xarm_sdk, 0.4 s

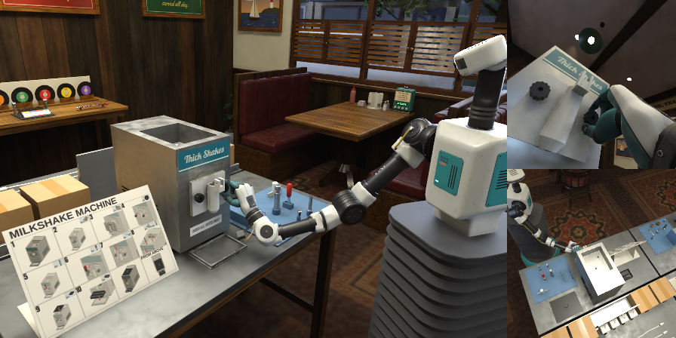R 621 -422 215, 51 -86 0, -6 -4 100, 14, tips 15 27 124, 15 67 125, 6 45 63, -10 43 56, -22 42 51. Base. Camera 901 741 759, -29 -88 -36, -95 30 3
arm.set_servo_cartesian([621.4, -422.4, 215.4, 90.1, -3.9, 30.8])
arm.set_gripper_position(125)
arm.move_thumb(15.3, 26.5, 124.0)
arm.move_index(14.8, 66.6, 125.2)
arm.move_middle(6.3, 44.7, 62.6)
arm.move_ring(-10.2, 43.3, 55.6)
arm.move_little(-21.9, 41.9, 50.8)
base.move(0.0, 0.0, 0.0)

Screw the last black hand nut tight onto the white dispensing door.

arm.set_servo_cartesian([620.9, -422.1, 215.3, 90.2, -4.4, 30.8])
arm.set_gripper_position(268)
arm.move_thumb(15.1, 14.9, 124.1)
arm.move_index(14.8, 78.6, 125.4)
arm.move_middle(6.3, 43.7, 67.1)
arm.move_ring(-10.2, 40.8, 58.6)
arm.move_little(-21.4, 39.9, 52.8)
